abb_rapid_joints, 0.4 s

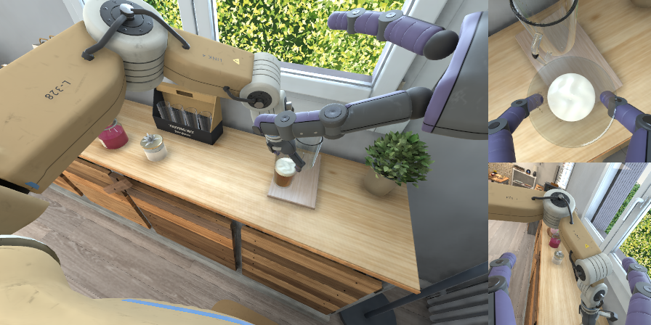R joints 95 25 -44 134 -60 -14 -161, 300 54 512, 27 94 -20, 92 -19 34, 126, tips 0 -74 146, 0 74 147. L joints 106 8 -120 80 -48 1 -132, 536 87 150, 37 -19 -91, -45 -89 0, 69, tips 0 46 146, 0 -40 146. Torso joints 552. Camera 93 32 591, 63 28 -73, 40 -92 0
T_ROB_R: MoveAbsJ [94.5,24.6,-44.1,134.3,-60.4,-14.1,-160.9], vmax, fine, tool0;
T_ROB_R: g_MoveTo 126.1;
T_ROB_R: Set_thumb [0.0,-74.4,146.1];
T_ROB_R: Set_index [0.0,73.6,146.7];
T_ROB_L: MoveAbsJ [105.7,8.4,-119.6,80.0,-48.2,0.8,-132.1], vmax, fine, tool0;
T_ROB_L: g_MoveTo 69.2;
T_ROB_L: Set_thumb [0.0,45.5,145.9];
T_ROB_L: Set_index [0.0,-40.2,146.3];
Set_torso [551.9];

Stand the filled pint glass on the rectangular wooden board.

T_ROB_R: MoveAbsJ [94.5,24.7,-44.0,134.4,-60.4,-14.1,-160.8], vmax, fine, tool0;
T_ROB_L: MoveAbsJ [105.2,2.6,-119.4,73.9,-46.6,5.3,-137.6], vmax, fine, tool0;
T_ROB_L: g_MoveTo 54.2;
T_ROB_L: Set_thumb [0.0,28.1,144.1];
T_ROB_L: Set_index [0.0,-12.5,140.3];
